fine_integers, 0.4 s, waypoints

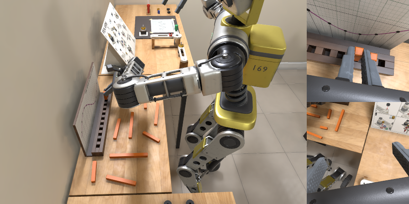R 335 -279 377, 41 41 -82, 71 -70 1, 110. L 541 93 84, 67 24 -71, 33 -94 0, 13. Base. Camera 101 781 769, 21 -69 -69, -96 -29 0
33497,-27920,37703,-25803,-10783,-8185,11000,54131,9260,8430,-27483,-4637,-11377,1304,0,0,0

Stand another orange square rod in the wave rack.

33494,-27915,37705,-25803,-10784,-8185,11000,54343,9232,8099,-27531,-4475,-11233,0,-4,-2,-3
